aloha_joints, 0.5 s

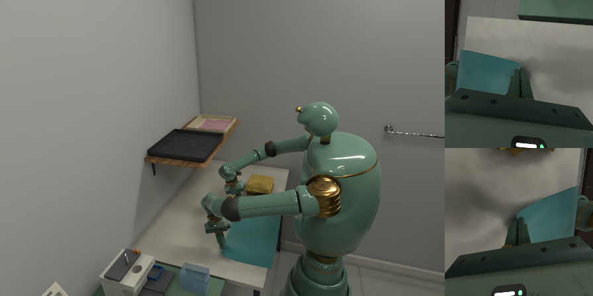R joints 70 28 -83 74 122 -118 -6, 456 -190 48, -38 -5 -92, -93 0 38, 2. L joints 87 14 -116 67 132 -108 -5, 457 169 48, -35 34 -87, 93 0 -38, 2. Torso joints 340. Base. Camera 142 1072 1010, 28 -86 -43, -95 -30 -3
[1.512, 0.238, -2.021, 1.177, 2.301, -1.887, -0.088, 0.02, 1.217, 0.489, -1.442, 1.283, 2.131, -2.053, -0.099, 0.02, 0.340, 0.000, 0.000, 0.000]

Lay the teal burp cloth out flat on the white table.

[1.471, 0.203, -1.991, 1.044, 2.280, -1.884, -0.179, 0.03, 1.216, 0.428, -1.426, 1.148, 2.100, -2.051, -0.175, 0.03, 0.340, 0.000, 0.000, 0.001]
